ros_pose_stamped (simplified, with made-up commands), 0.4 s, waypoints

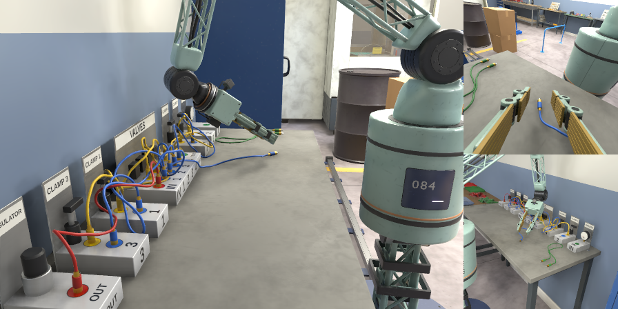R -38 -463 927, -48 68 -56, 82 58 0, 53. Camera 1160 -372 1249, -94 -16 -31, -17 99 -1
pose: {position: {x: -0.0376, y: -0.4630, z: 0.9265}, orientation: {x: -0.407, y: -0.783, z: -0.216, w: 0.418}}
gripper: {position: 0.0527}

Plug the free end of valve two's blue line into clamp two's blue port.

pose: {position: {x: -0.0386, y: -0.4550, z: 0.9148}, orientation: {x: -0.380, y: -0.777, z: -0.220, w: 0.451}}
